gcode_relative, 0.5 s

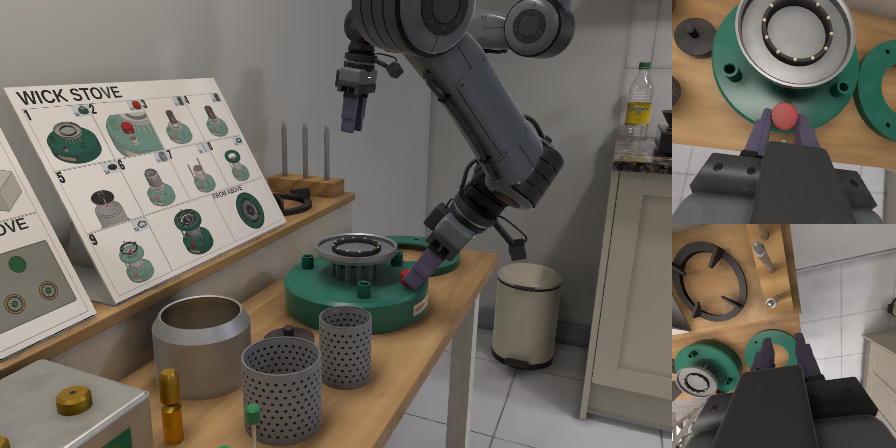R 469 -291 258, 14 1 -99, 7 -100 0, 32. L 180 20 70, 57 3 -82, 6 -100 1, 36. Base. Camera -135 834 400, 48 -83 -27, -87 -50 0

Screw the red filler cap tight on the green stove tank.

T2 G91 G1 X2.7 Y9.0 Z0.3 A-0.3 B0.2 C-49.2 S30.7
